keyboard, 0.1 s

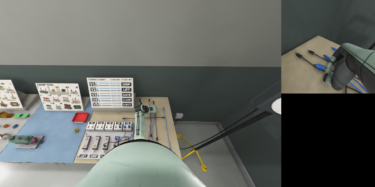R 99 870 538, -6 93 37, 99 0 16, 0, tips 23 46 129, 25 61 131, 9 54 76, -13 52 68. Base. Head 0 49. Camera 903, 0 75 66, 100 0 0

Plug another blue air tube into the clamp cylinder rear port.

-
